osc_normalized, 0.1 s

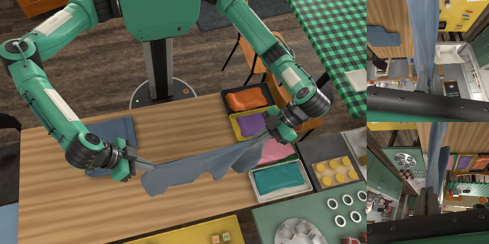R 760 -179 541, 17 67 -72, -97 0 -23, 3. L 765 166 540, 17 -67 -73, 97 -1 23, 3. Base. Camera 963 -147 1293, -39 13 -91, 25 97 3

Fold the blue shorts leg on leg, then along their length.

[0.067, -0.004, -0.014, 0.002, -0.006, 0.002, 0.98, 0.065, -0.001, -0.009, -0.004, -0.010, 0.001, 1.00, 0.000, 0.000, 0.000]
